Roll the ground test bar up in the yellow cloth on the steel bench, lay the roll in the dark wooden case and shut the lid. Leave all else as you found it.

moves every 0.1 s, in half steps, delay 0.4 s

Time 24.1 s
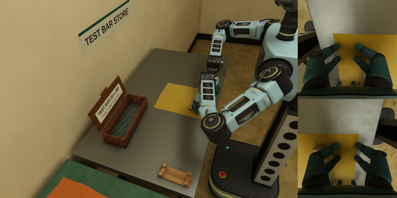C541 R576712497500600500593501462034t519475631i519525631m481525631r481474631e606643564 L562709459501600498409502541034t519525631i519475631m481475631r481525631e553657383

Rt500504500i500496500m500495500r500505500 L502502500t500495500i500505500m500505500
Rt500504500i500496500m500495500r500505500 Lt500495500i500505500m500505500r500494500
Rt500504500i500496500m500495500r500505500 Lt500495500i500505500m500505500r500494500
Rt500504500i500496500m500495500r500505500 Lt500495500i500505500m500505500r500494500
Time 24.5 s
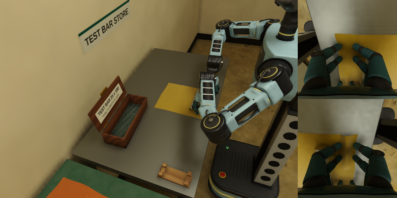C541 R576712496500600500593501462023t519480631i519520631m481521631r481479631e606643564 L561709459501600499409502541022t519519631i519481631m481480631r481521631e553657383

R504504500t500504500i500496500m500495500r500505500 Lt500495500i500505500m500505500r500494500
Rt500504500i500496500m500495500r500505500 Lt500495500i500505500m500505500r500494500
Rt500504500i500496500m500495500r500505500 Lt500495500i500504500m500505500r500494500
Rt500504500i500496500m500495500r500504500 L502504500t500495500i500504500m500505500r500494500
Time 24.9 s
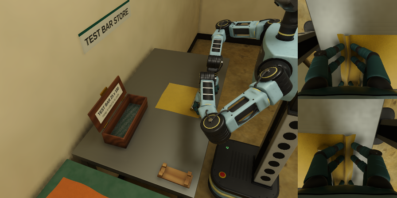C541 R576712497500600500593501462014t519485631i519515631m481515631r481484631e606643565 L561709459501600499409501541010t519513631i519486631m481486631r481516631e553657383

R502502500t500504500i500496500m500495500r500504500 Lt500495500i500505500m500505500r500494500
Rt500504500i500496500m500495500r500504500 Lt500499500m500505500r500494500
Rt500504500i500496500m500495500r500504500 Li500501499m500506499r500498499
Rt500505500i500496500m500494500r500505500 Lt500499499m500505499
